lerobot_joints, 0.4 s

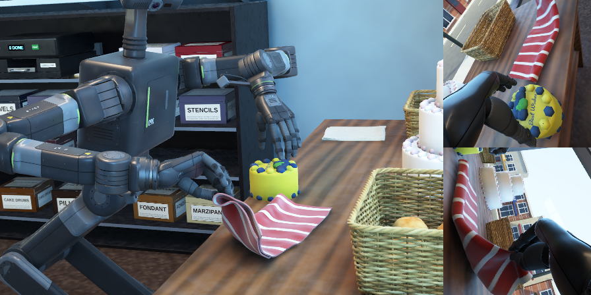R joints -67 69 66 111 -7 22 42, 459 -469 914, 84 -7 -54, 39 77 50, 0, tips 15 42 124, 22 52 126, 3 49 126, -13 47 122, -27 49 109. L joints 103 18 -85 108 -111 68 -133, 447 -86 912, 0 1 -100, -67 74 0, 96, tips 15 13 123, 21 -105 124, 4 -107 125, -13 -107 122, -28 -104 102. Torso joints 187. Camera 900 -1663 1315, -34 91 -23, 94 33 -6
{"right_j1.pos": -67.0, "right_j2.pos": 69.2, "right_j3.pos": 65.6, "right_j4.pos": 111.4, "right_j5.pos": -6.9, "right_j6.pos": 21.6, "right_j7.pos": 42.2, "right_grip.pos": 0, "right_thumb_x.pos": 14.7, "right_thumb_y.pos": 41.7, "right_thumb_z.pos": 124.3, "right_index_x.pos": 22.2, "right_index_y.pos": 51.8, "right_index_z.pos": 126.1, "right_middle_x.pos": 3.5, "right_middle_y.pos": 49.0, "right_middle_z.pos": 126.1, "right_ring_x.pos": -12.5, "right_ring_y.pos": 46.9, "right_ring_z.pos": 121.8, "right_little_x.pos": -27.2, "right_little_y.pos": 48.9, "right_little_z.pos": 109.1, "left_j1.pos": 102.9, "left_j2.pos": 17.9, "left_j3.pos": -85.1, "left_j4.pos": 108.4, "left_j5.pos": -110.8, "left_j6.pos": 68.1, "left_j7.pos": -133.1, "left_grip.pos": 100, "left_thumb_x.pos": 15.1, "left_thumb_y.pos": 12.7, "left_thumb_z.pos": 122.9, "left_index_x.pos": 21.0, "left_index_y.pos": -105.0, "left_index_z.pos": 124.4, "left_middle_x.pos": 4.0, "left_middle_y.pos": -106.8, "left_middle_z.pos": 125.3, "left_ring_x.pos": -12.7, "left_ring_y.pos": -106.6, "left_ring_z.pos": 121.7, "left_little_x.pos": -28.2, "left_little_y.pos": -104.0, "left_little_z.pos": 102.4, "t1.pos": 187.0}

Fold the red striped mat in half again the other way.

{"right_j1.pos": -66.8, "right_j2.pos": 71.9, "right_j3.pos": 70.3, "right_j4.pos": 114.9, "right_j5.pos": -30.2, "right_j6.pos": 24.7, "right_j7.pos": 53.4, "right_grip.pos": 0, "right_thumb_x.pos": 21.9, "right_thumb_y.pos": 86.6, "right_thumb_z.pos": 95.7, "right_index_x.pos": 17.3, "right_index_y.pos": 22.7, "right_index_z.pos": 110.8, "right_middle_x.pos": 5.5, "right_middle_y.pos": 34.8, "right_middle_z.pos": 117.7, "right_ring_x.pos": -12.5, "right_ring_y.pos": 47.2, "right_ring_z.pos": 121.8, "right_little_x.pos": -27.1, "right_little_y.pos": 49.2, "right_little_z.pos": 109.1, "left_j1.pos": 102.9, "left_j2.pos": 17.9, "left_j3.pos": -85.0, "left_j4.pos": 108.4, "left_j5.pos": -110.8, "left_j6.pos": 68.2, "left_j7.pos": -133.1, "left_grip.pos": 100, "left_thumb_x.pos": 14.7, "left_thumb_y.pos": 12.8, "left_thumb_z.pos": 122.5, "left_index_x.pos": 20.5, "left_index_y.pos": -105.9, "left_index_z.pos": 124.2, "left_middle_x.pos": 4.0, "left_middle_y.pos": -106.9, "left_middle_z.pos": 125.3, "left_ring_x.pos": -12.9, "left_ring_y.pos": -106.9, "left_ring_z.pos": 121.4, "left_little_x.pos": -28.1, "left_little_y.pos": -104.2, "left_little_z.pos": 102.5, "t1.pos": 186.6}
